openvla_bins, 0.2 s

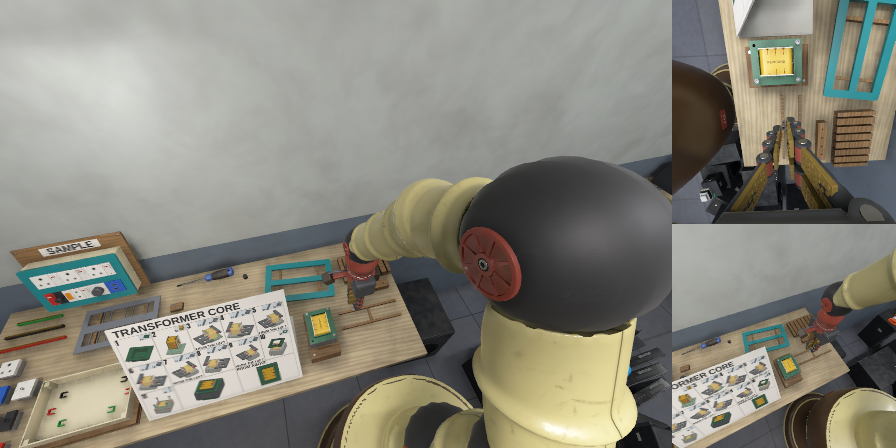R 59 222 800, 1 65 76, -26 -74 63, 8. Base. Camera 1684, 0 -66 -75

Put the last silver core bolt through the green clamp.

117 137 115 128 128 128 10 128 128 128
